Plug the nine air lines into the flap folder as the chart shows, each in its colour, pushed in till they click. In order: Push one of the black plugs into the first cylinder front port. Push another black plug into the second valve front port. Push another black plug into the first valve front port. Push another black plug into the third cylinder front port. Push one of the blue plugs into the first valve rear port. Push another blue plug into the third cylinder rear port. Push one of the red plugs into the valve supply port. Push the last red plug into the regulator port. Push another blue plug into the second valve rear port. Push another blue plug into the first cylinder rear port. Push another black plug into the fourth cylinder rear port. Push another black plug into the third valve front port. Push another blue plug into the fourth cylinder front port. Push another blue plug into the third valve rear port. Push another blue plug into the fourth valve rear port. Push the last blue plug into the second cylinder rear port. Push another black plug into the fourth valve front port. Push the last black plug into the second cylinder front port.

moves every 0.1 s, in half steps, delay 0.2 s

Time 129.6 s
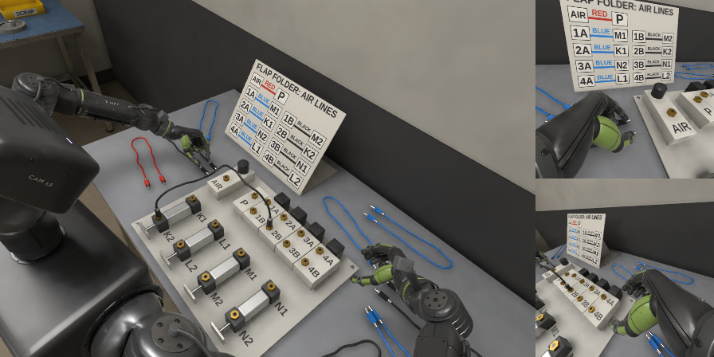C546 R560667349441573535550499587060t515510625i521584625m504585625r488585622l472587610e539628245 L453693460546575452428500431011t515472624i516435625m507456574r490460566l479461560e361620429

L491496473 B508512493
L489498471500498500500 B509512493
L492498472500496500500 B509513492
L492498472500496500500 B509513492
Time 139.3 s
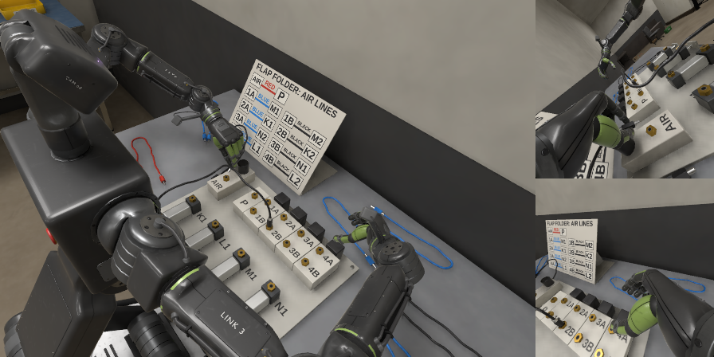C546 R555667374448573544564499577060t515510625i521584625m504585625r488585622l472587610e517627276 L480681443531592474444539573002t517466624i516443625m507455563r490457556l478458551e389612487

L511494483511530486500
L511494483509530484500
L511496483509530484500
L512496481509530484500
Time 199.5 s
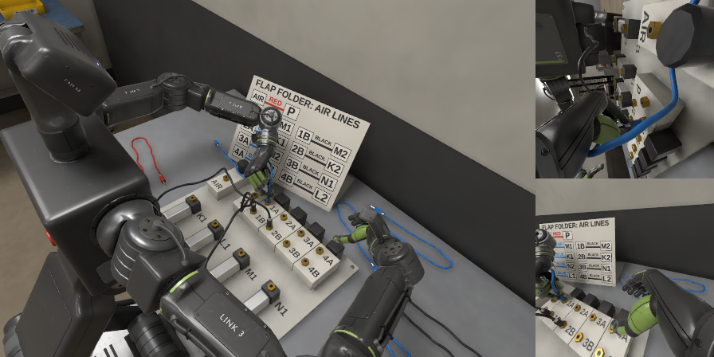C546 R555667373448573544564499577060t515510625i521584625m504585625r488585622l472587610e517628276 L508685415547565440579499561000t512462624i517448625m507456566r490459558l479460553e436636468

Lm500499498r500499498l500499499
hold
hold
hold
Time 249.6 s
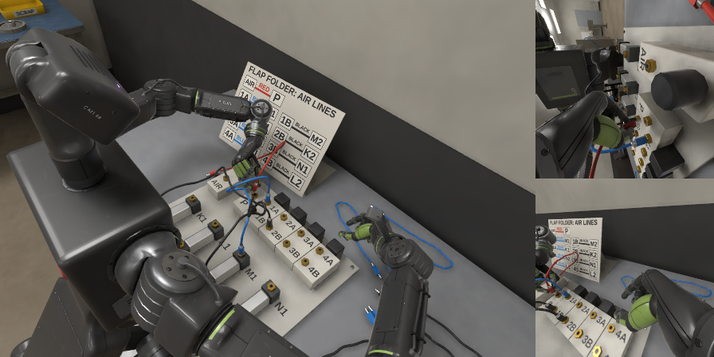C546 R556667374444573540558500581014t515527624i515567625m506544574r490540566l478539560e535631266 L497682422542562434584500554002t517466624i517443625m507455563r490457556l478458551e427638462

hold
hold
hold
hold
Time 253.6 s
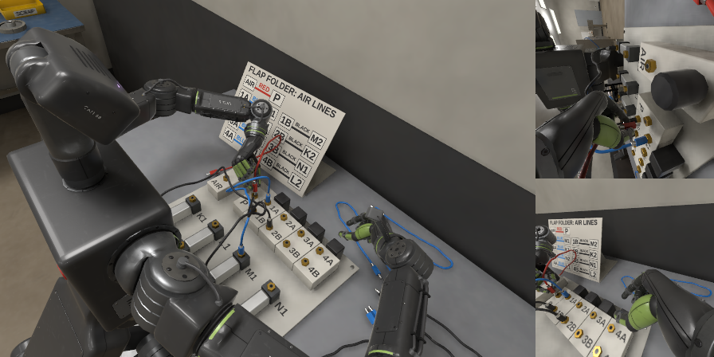C546 R556667374444573540558500581014t515527624i515567625m506544574r490540566l478539560e535631266 L497682422542562434584500554002t517466624i517443625m507455563r490457556l478458551e427638462

hold
hold
hold
hold
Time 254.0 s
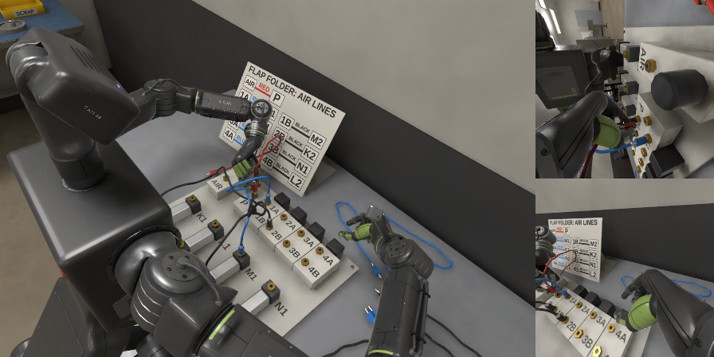C546 R556667374444573540558500581014t515527624i515567625m506544574r490540566l478539560e535631266 L497682422542562434584500554002t517466624i517443625m507455563r490457556l478458551e427638462

hold
hold
hold
hold
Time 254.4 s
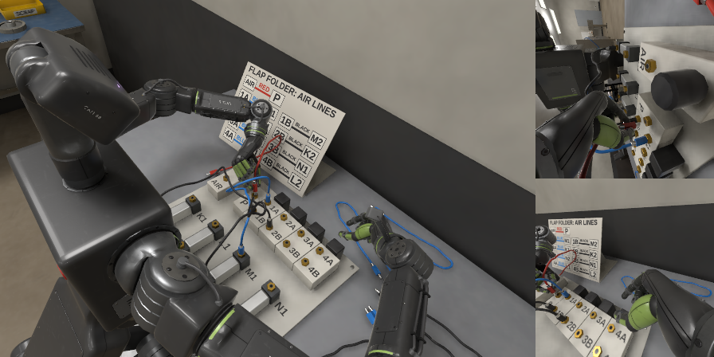C546 R556667374444573540558500581014t515527624i515567625m506544574r490540566l478539560e535631266 L497682422542562434584500554002t517466624i517443625m507455563r490457556l478458551e427638462

hold
hold
hold
hold
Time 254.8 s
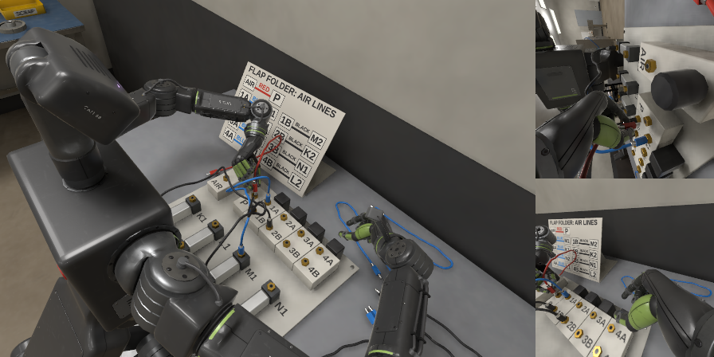C546 R556667374444573540558500581014t515527624i515567625m506544574r490540566l478539560e535631266 L497682422542562434584500554002t517466624i517443625m507455563r490457556l478458551e427638462

hold
hold
hold
hold
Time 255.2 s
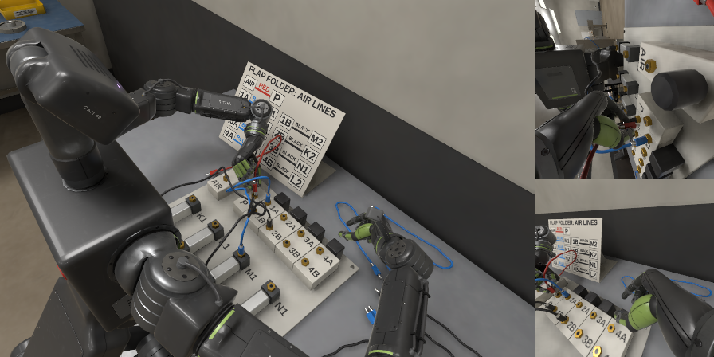C546 R556667374444573540558500581014t515527624i515567625m506544574r490540566l478539560e535631266 L497682422542562434584500554002t517466624i517443625m507455563r490457556l478458551e427638462

hold
hold
hold
hold
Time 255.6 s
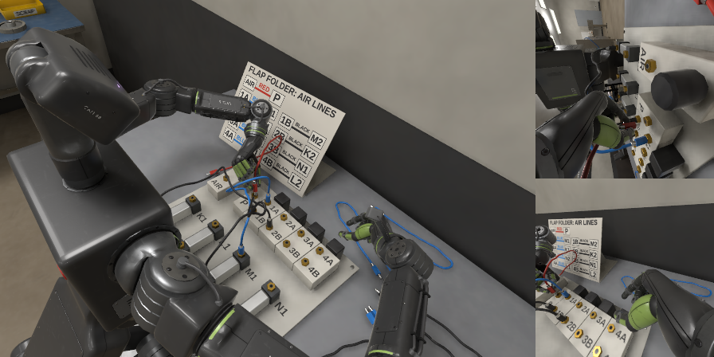C546 R556667374444573540558500581014t515527624i515567625m506544574r490540566l478539560e535631266 L497682422542562434584500554002t517466624i517443625m507455563r490457556l478458551e427638462

hold
hold
hold
hold
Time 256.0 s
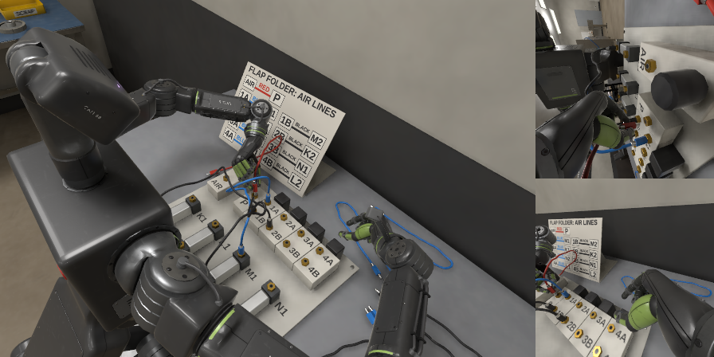C546 R556667374444573540558500581014t515527624i515567625m506544574r490540566l478539560e535631266 L497682422542562434584500554002t517466624i517443625m507455563r490457556l478458551e427638462

hold
hold
hold
hold
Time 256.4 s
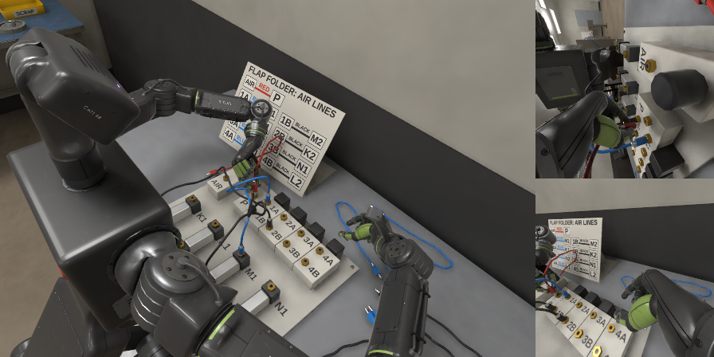C546 R556667374444573540558500581014t515527624i515567625m506544574r490540566l478539560e535631266 L497682422542562434584500554002t517466624i517443625m507455563r490457556l478458551e427638462

hold
hold
hold
hold
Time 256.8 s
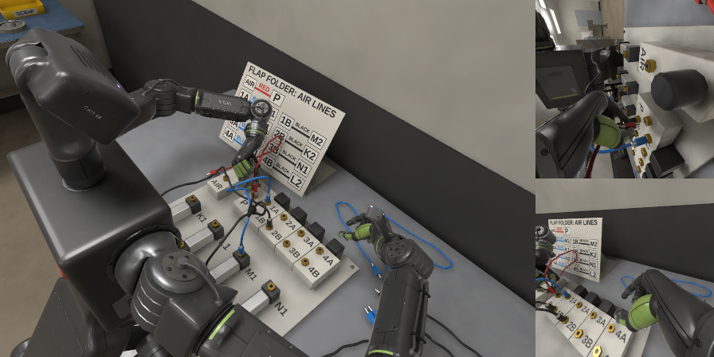C546 R556667374444573540558500581014t515527624i515567625m506544574r490540566l478539560e535631266 L497682422542562434584500554002t517466624i517443625m507455563r490457556l478458551e427638462

hold
L498496499512500504500
L500496497526500509500
L501496496532500511500t500483494i502516494
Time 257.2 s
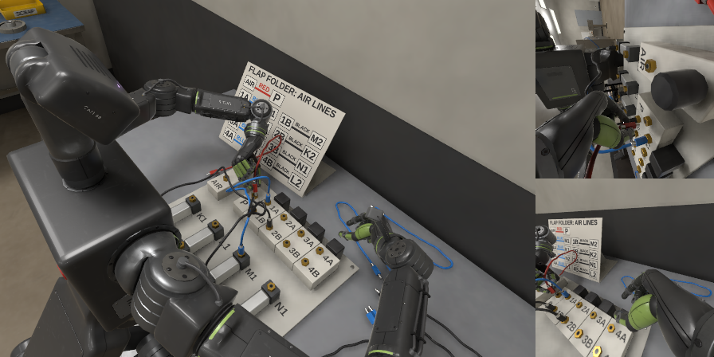C546 R556667374444573540558500581014t515527624i515567625m506544574r490540566l478539560e535631266 L497682422542562434584500554002t517466624i517443625m507455563r490457556l478458551e427638462

L501496496532500511500t500485495i502515495
L498496496529500512500
L500496497527500511500
L498498499518500506500t500484495
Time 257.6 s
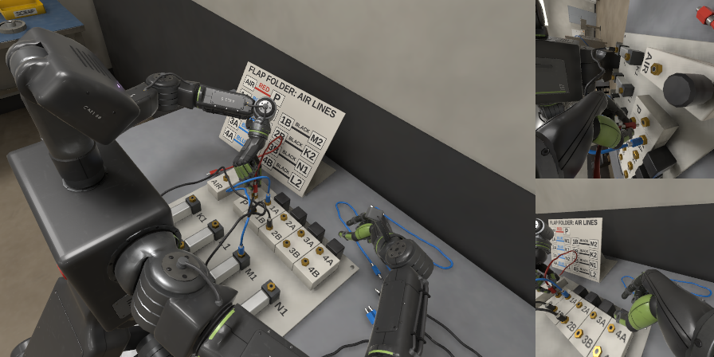C546 R556666374444573540558500581014t515527624i515567625m506544574r490540566l478539560e535631266 L498683422536578449585495553002t516466624i516442625m507455563r490457556l478458551e430632462

hold
hold
hold
hold
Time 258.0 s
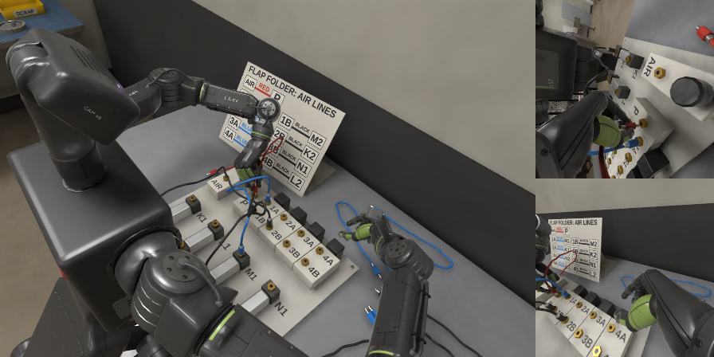C546 R556667374444573540558500581014t515527624i515567625m506544574r490540566l478539560e535631266 L498683422532586460585493552002t516466624i517442626m507455563r490457556l478458551e433629461

hold
hold
hold
hold
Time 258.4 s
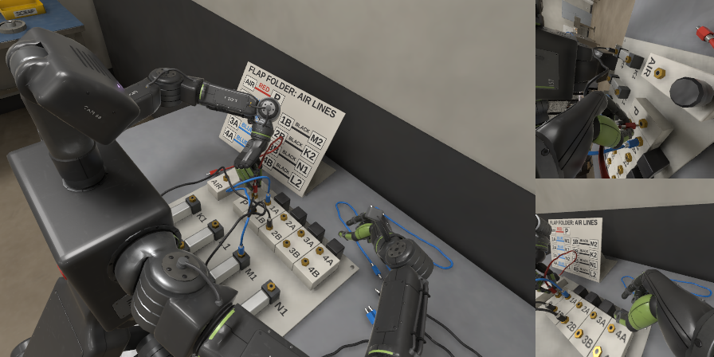C546 R556666374444573540558500581014t515527624i515567625m506544574r490540566l478539560e535631266 L498683422532586460585493553002t515465624i517442626m507455563r490457556l478458551e433629461

L494500505
L491500508
L492500507
hold
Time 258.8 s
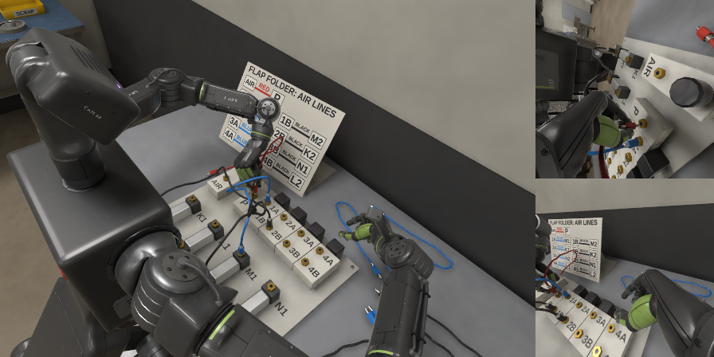C546 R556667374444573540558500581014t515527624i515567625m506544574r490540566l478539560e535631266 L497683423532586460585493553002t515465624i517442626m507455563r490457556l478458551e432629462

L497502500
L497504500
L497506500
L497506500
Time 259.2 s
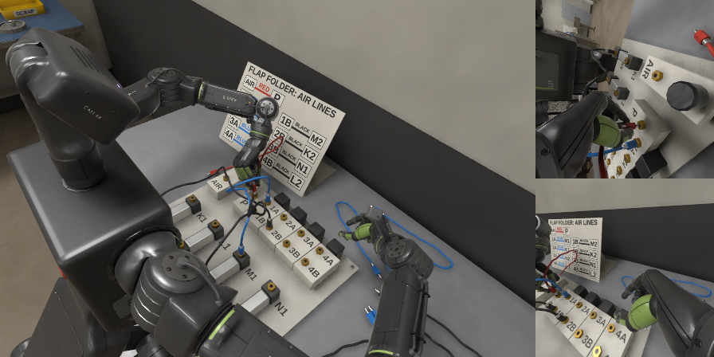C546 R556666374444573540558500581014t515527624i515567625m506544574r490540566l478539560e535631266 L497684423532586460585493553002t515466624i517442626m507455563r490457556l478458551e432629462

L497506500e504496498
L497506500
L498506499t502481493i503519492
Lt502477491i503522490
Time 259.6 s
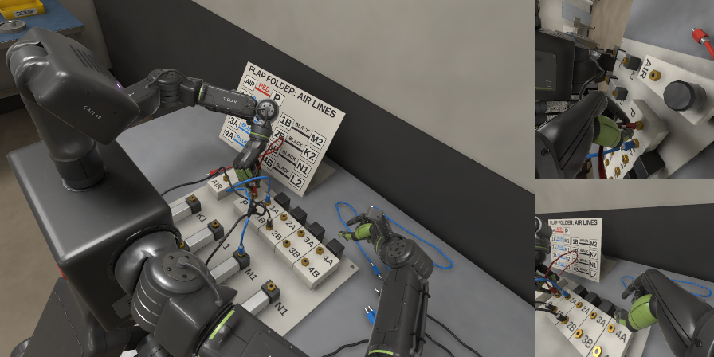C546 R556666374444573540558500581014t515527624i515567625m506544574r490540566l478539560e535631266 L497685424532586460585493553002t515466624i517442626m507455563r490457556l478458551e432629462

Lt503474490i503525489
Lt504471488i503527486
Lt504469486i502530484
Lt505467485i504531483
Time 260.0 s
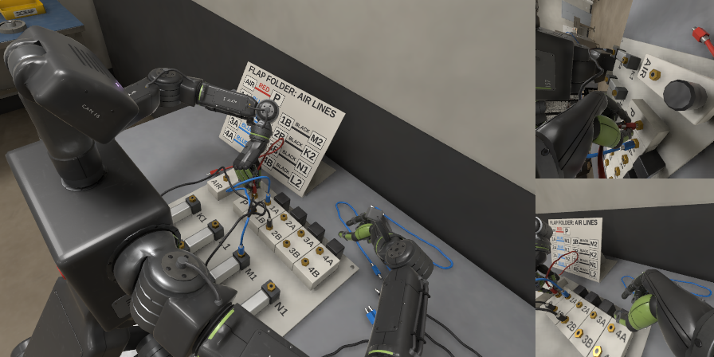C546 R556667374444573540558500581014t515527624i515567625m506544574r490540566l478539560e535631267 L497685423532586460585493553001t514465624i519443626m507455563r490457556l478458551e432629462

hold
hold
L500502497
L502502494
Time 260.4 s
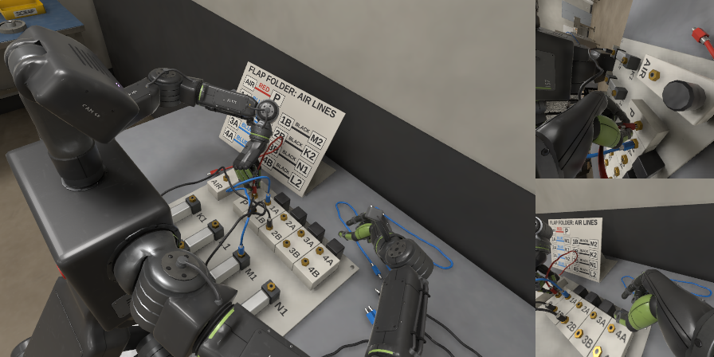C546 R556666374444573540558500581014t515527624i515567625m506544574r490540566l478539560e535631267 L497685424532586460585493553001t513465624i517444625m507455563r490457555l478458550e432629462

L502504494
L501508496
L501510496
L500508497
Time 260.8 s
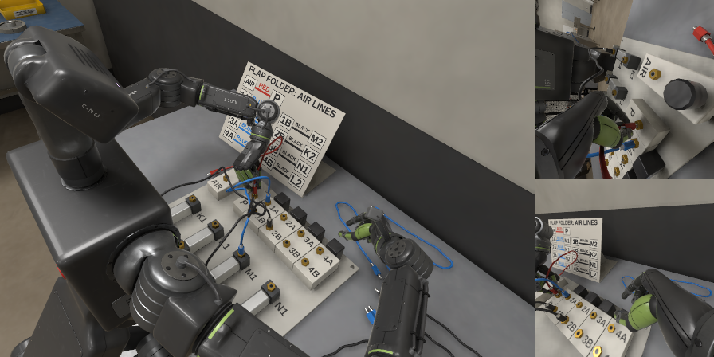C546 R556666374444573540558500581014t515527624i515567625m506544574r490540566l478539560e535631267 L497686423532586460585493553001t513465624i517444625m507455563r490457556l478458550e433629461

hold
hold
L501508496499500502500
L501512496498500503500
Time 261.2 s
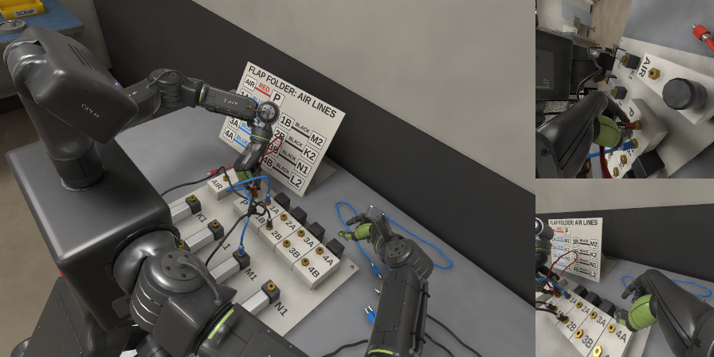C546 R556666374444573540558500581014t515527624i515567625m506544574r490540566l478539560e535630267 L497686423532586460585493553001t513465624i517444625m507455563r490457556l478458550e433629461

L501516496498500503500
L500520497498500503500
L500522497498500503500
L501520498496500502500
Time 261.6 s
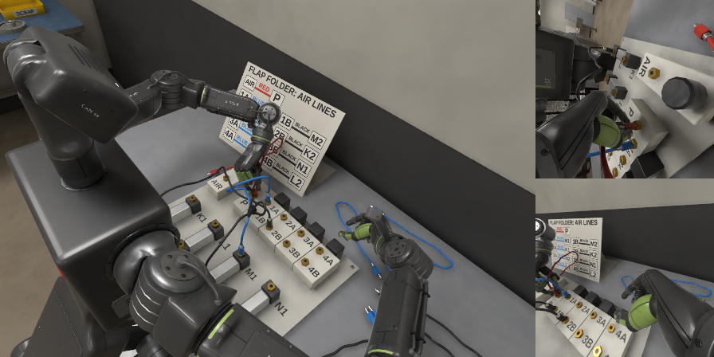C546 R556666374444573540558500581014t515527624i515567625m506544574r490540566l478539560e535631267 L497687423530586459585495553001t513465624i517444625m507455563r490457556l478458550e434630461

hold
L500518497
hold
hold
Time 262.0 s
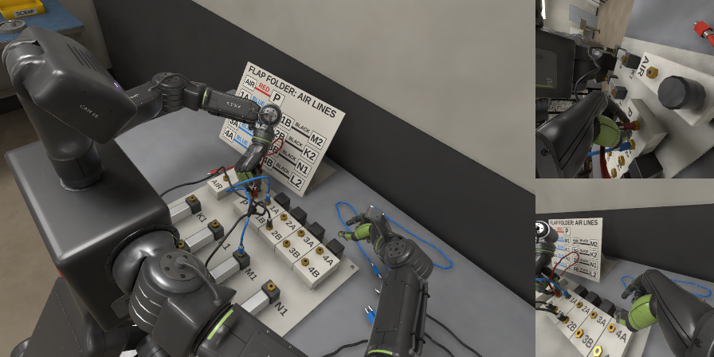C546 R556666374444573540558500581014t515527624i515567625m506544574r490540566l478539560e535631267 L497688423529585457585498553001t512465624i517444625m507455563r490457556l478458550e435631460

L500512497
L500506497
L501500496
L500498497
L500498497
L500498497
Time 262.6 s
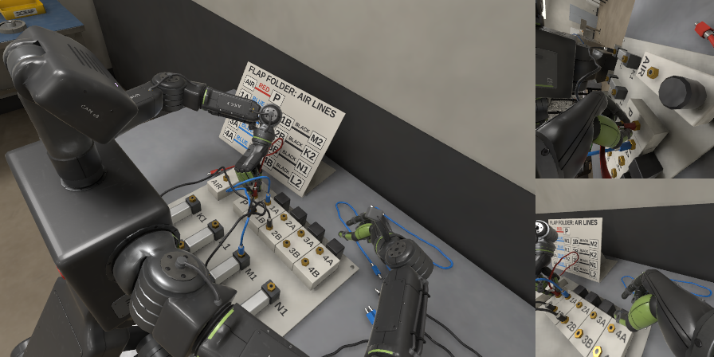C546 R556667374444573540558500581014t515527624i515567625m506544574r490540566l478539560e535631267 L497688423529586457585498553001t512465624i517444625m507455563r490457556l478458551e435631460

hold
hold
Li505530484
Lt504476491i503522490m500500502r500501502l500501501
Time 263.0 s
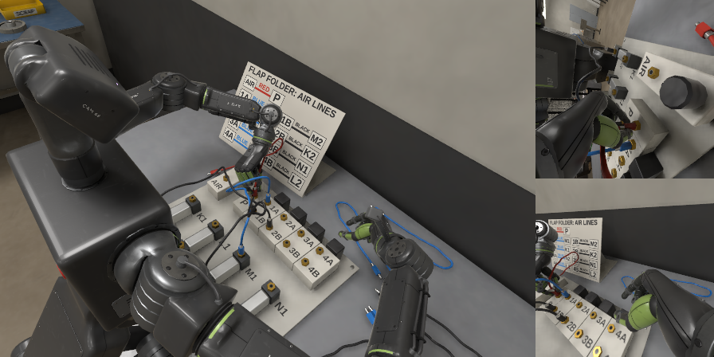C546 R556666374444573540558500581014t515527624i515567625m506544574r490540566l478539560e535630266 L497688423529586457585498553001t513466624i517444625m507455563r490457556l478458551e435631460

Lt503493497i500504497m500501504r500502506l501501503
Lt502506500i498492500m500501509l501503506
Lt502507500i498490500m500500506r500501505l501502507
Lt502508500i498490500m500500503r500501504
Lt500504500i499495500m499500502r500501504
Lt500501500r500501505
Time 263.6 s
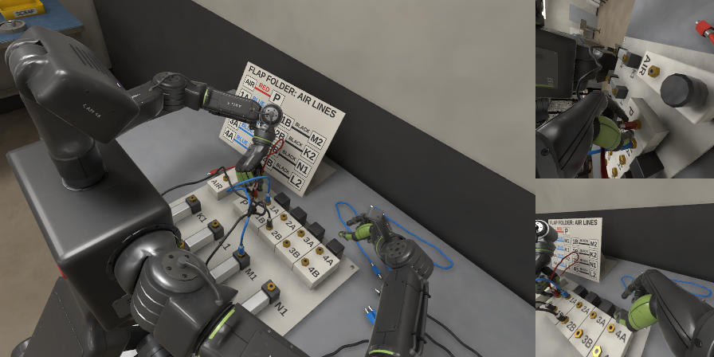C546 R556667374444573540558500581014t515527624i515567625m506544574r490540566l478539560e535630266 L498688422529585457585498553010t515471624i516436625m507456571r490459561l479462557e435631460

Li500501500m500500502r500500506l500500501
Lm500500502r500500507
L495502504m500500502r500500507
L485494516
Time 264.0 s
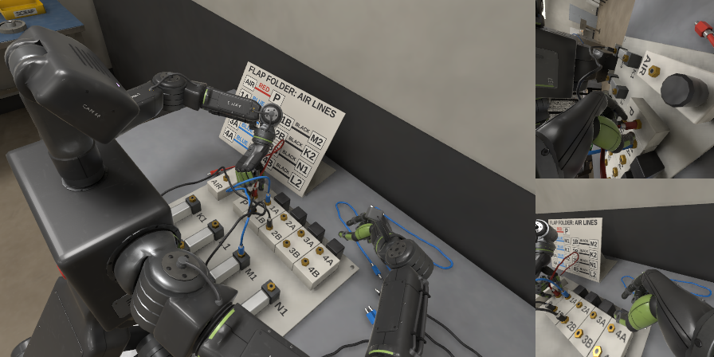C546 R556666374444573540558500581014t515527624i515567625m506544574r490540566l478539560e535630266 L498687422529585457585498553014t515473624i515433625m506456572r490460564l479461559e435631460

L474482531
L468460541
L465440546
L465430546r500500498
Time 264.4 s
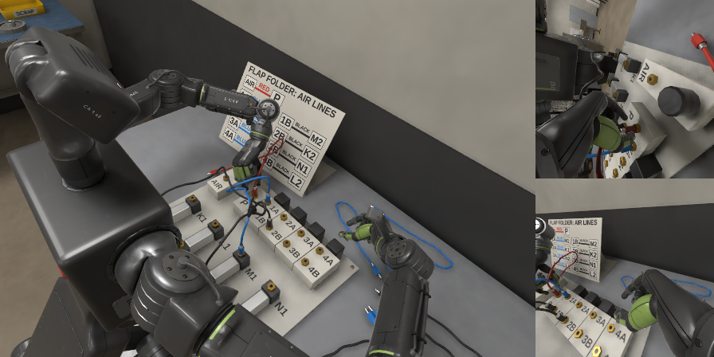C546 R556667374444573540558500581014t515527624i515567625m506544574r490540566l478539560e535630266 L495685427529585457585498553013t515473624i515433625m506456574r490460570l479461559e432630462

L469432544
L479456527r500500498
Lr500500498
Lr500500498
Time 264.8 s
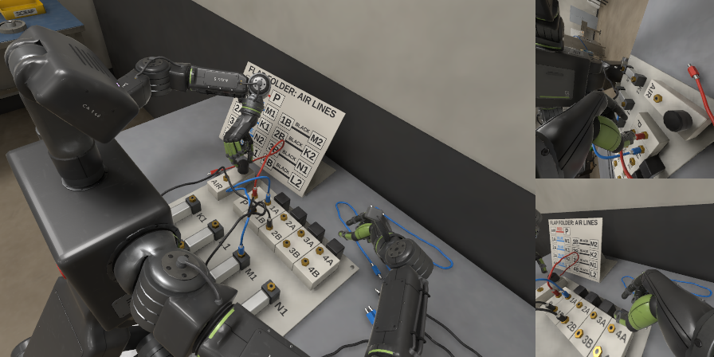C546 R556666374444573540558500581014t515527624i515567625m506544574r490540566l478539560e535630266 L488671436529585457585497553013t515473624i515433625m506456574r490460569l479461559e424623465

Lr500500498
hold
hold
L486500512504488508500t500497500i500501500r500500499
L476502522506474515500t500492498i501507499m500500499r500499498l500499499
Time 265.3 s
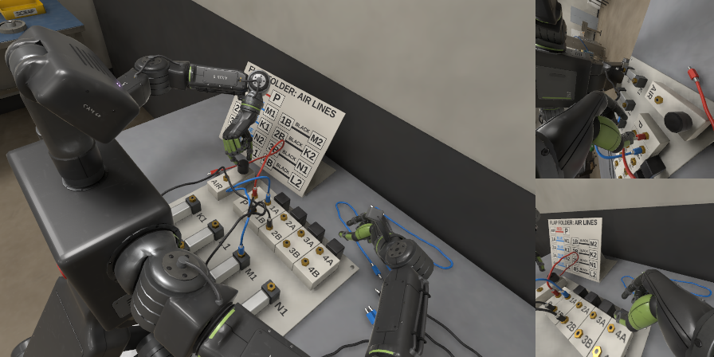C546 R556667374444573540558500581014t515527624i515567625m506544574r490540566l478539560e535630266 L488670437529585457585498553013t515473624i515433625m506456574r490460567l479461559e424622466

L471504525506470515500t500497500i500502500m500500501r500500499l500499500
L471504525506470515500t500492498i501507498m500500498r500500498l500499499
L473504525505470516500t499504501i499497501m500500501r500500501l501500501
L475504523505470516500
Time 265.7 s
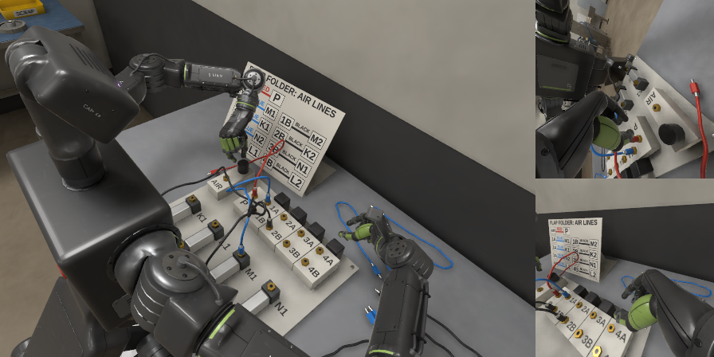C546 R556667374444573540558500581014t515527624i515567625m506544574r490540566l478539560e535630266 L484671441528589465576502565006t515468623i516437625m506457573r490460565l478461559e419622467

L475508523505470516500t500506501
L473508522505470516500i500499500
L473510522505470516500
L474512521503470515500
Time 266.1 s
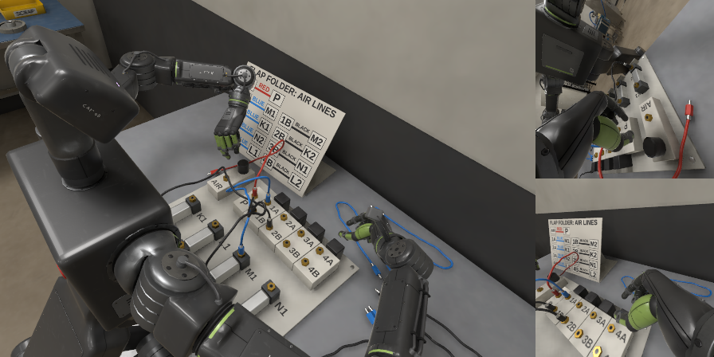C546 R556666374444573540558500581014t515527624i515567625m506544574r490540566l478539560e535630266 L479673446523594474558508581010t515471624i515435625m506457574r490460566l479461560e413621469

L477516517502470517500e478496503
L475518516502470517500
L476518515502468517500
L477522513502468517500
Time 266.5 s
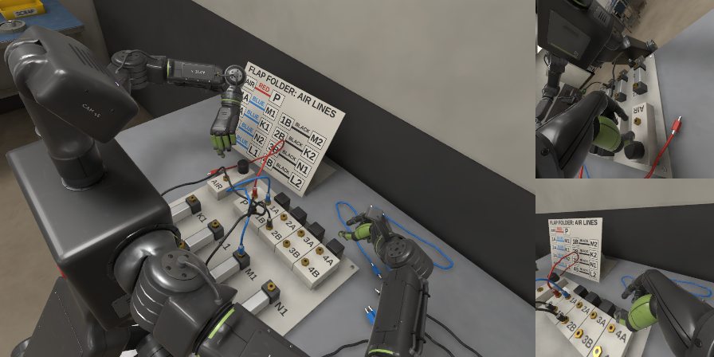C546 R556666374444573540558500581014t515527624i515567625m506544574r490540566l478539560e535630266 L473676451516597481537512592011t515472624i515435625m506457574r490460566l479461560e407621470

L477522513502470517500
L479524511502470517500
L479526511501470516500
L480528510501470516500
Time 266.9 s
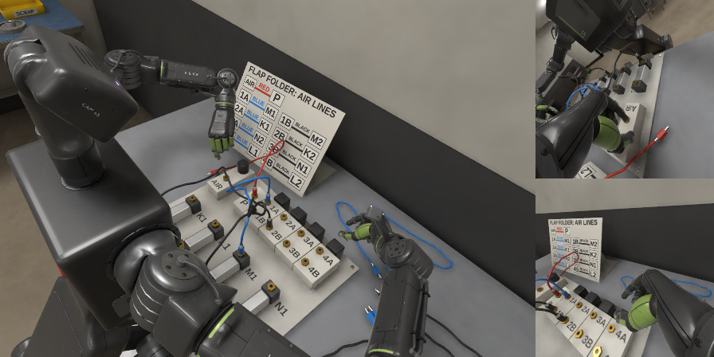C546 R556666374444573540558500581014t515527624i515567625m506544574r490540566l478539560e535630266 L468681455507599486513513598011t515472624i515435625m506457574r490460566l479461560e401622470

L480528510501472516500
L482528507500476513500
L490534503500486507500
L498542499
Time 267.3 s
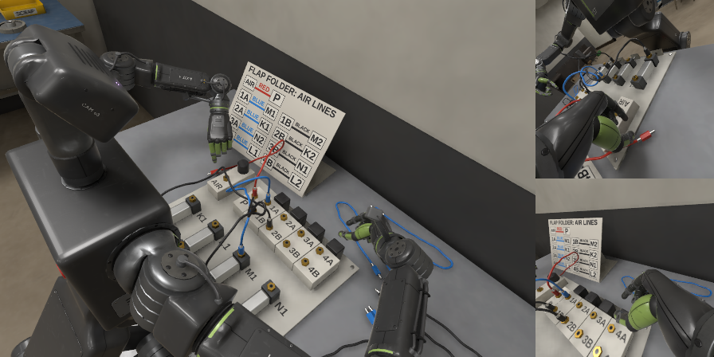C546 R556666374444573540558500581014t515527624i515567625m506544574r490540566l478539560e535630266 L464688457497599487489513599011t515472624i515435625m506457574r490460566l479461560e397624470

L502544497500500500500
L502540497
L500522497
hold
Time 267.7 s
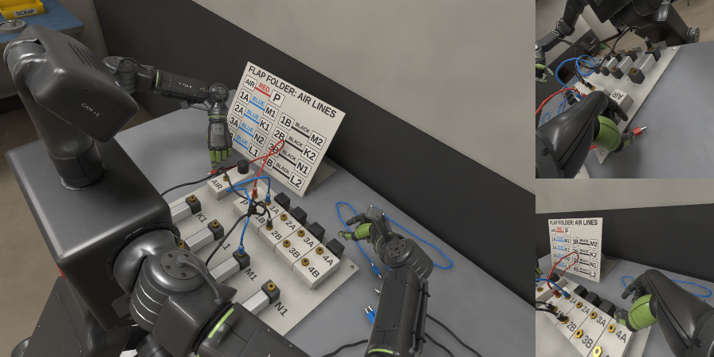C546 R556666374444573540558500581014t515527624i515567625m506544574r490540566l478539560e535630266 L463696457495599486482513597011t515472624i515435625m506457574r490460566l479461560e398627470

L498498499
hold
hold
hold
hold
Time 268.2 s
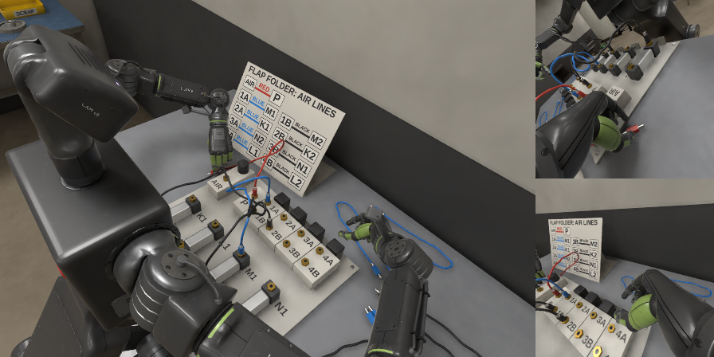C546 R556666374444573540558500581014t515527624i515567625m506544574r490540566l478539560e535630266 L464700457495599486482513598011t515472624i515435625m506457574r490460566l479461560e399629470

hold
L500498497
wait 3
L499510502
L499520504
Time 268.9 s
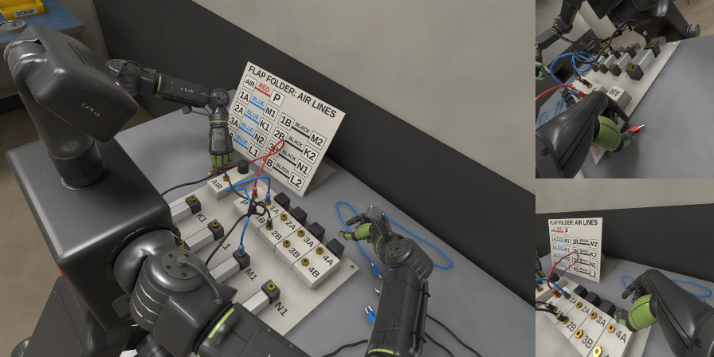C546 R556666374444573540558500581014t515527624i515567625m506544574r490540566l478539560e535630266 L464700457495599486482513598011t515472624i515435625m506457574r490460566l479461560e399629470

L500518503
L500510500
L498506499
L496506499
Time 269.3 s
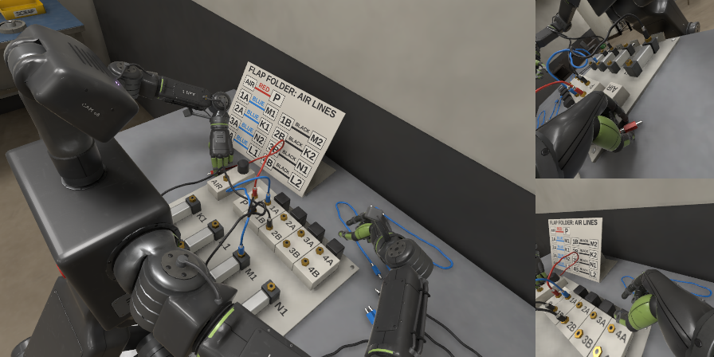C546 R556666374444573540558500581014t515527624i515567625m506544574r490540566l478539560e535630266 L464703457495599486482513598011t515472624i515435625m506457574r490460566l479461560e400630470

hold
hold
Lt500495500i500504500
hold
Li500504500
